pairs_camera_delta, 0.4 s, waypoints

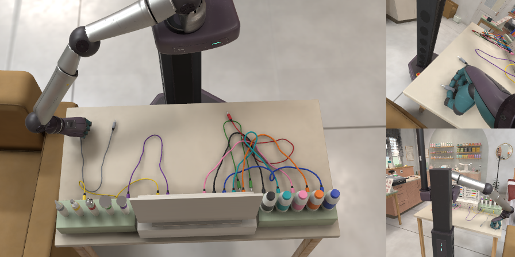R -437 -2 1998, -2 23 97, 99 -12 5, 1, tips 17 33 107, 19 56 108, 7 43 74, -10 40 66, -21 39 60. Base. Camera 2581, -1 -44 -90

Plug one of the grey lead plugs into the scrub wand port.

position x=+0 y=+1 z=+2 grip=-1 thumb thumb_x=+2 thumb_y=+18 thumb_z=-10 index index_x=+3 index_y=-16 index_z=-10 middle middle_x=+0 middle_y=+0 middle_z=-5 ring ring_x=+0 ring_y=+0 ring_z=-5 little little_x=+1 little_y=+0 little_z=-3
